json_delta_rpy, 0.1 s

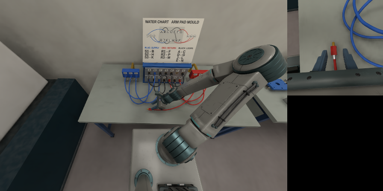R 364 75 861, 5 57 -82, 100 -9 0, 37. Base. Head 0 55. Camera -5 150 1536, 57 0 -82, 0 -100 0

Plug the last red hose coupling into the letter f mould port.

{"arm": {"position": {"x": -0.5, "y": 2.9, "z": -8.1}, "grip": 0.30}}
